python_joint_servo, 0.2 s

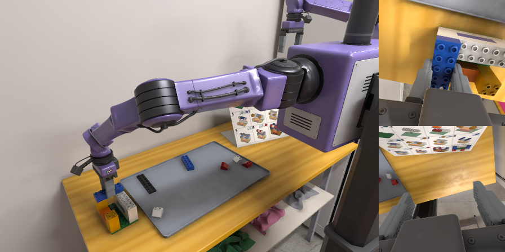R joints 127 54 75 93 65 131 172, 495 -278 474, 0 0 -100, 0 -100 0, 94. L joints 97 84 48 72 -59 -67 -77, 389 643 83, 0 1 -100, -98 -19 -1, 31. Torso joints 844. Base. Camera -330 700 640, 80 -42 -43, -47 -88 -2
right.servo_j([2.212, 0.936, 1.316, 1.631, 1.127, 2.290, 3.002])
right.gripper.move(0.094)
left.servo_j([1.687, 1.466, 0.843, 1.248, -1.031, -1.165, -1.350])
left.gripper.move(0.031)
torso.move(0.844)
base.move(0.000, 0.000, 0.000)

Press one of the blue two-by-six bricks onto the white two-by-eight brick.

right.servo_j([2.212, 0.935, 1.317, 1.630, 1.127, 2.290, 3.003])
left.servo_j([1.682, 1.456, 0.841, 1.237, -1.016, -1.169, -1.355])
left.gripper.move(0.046)
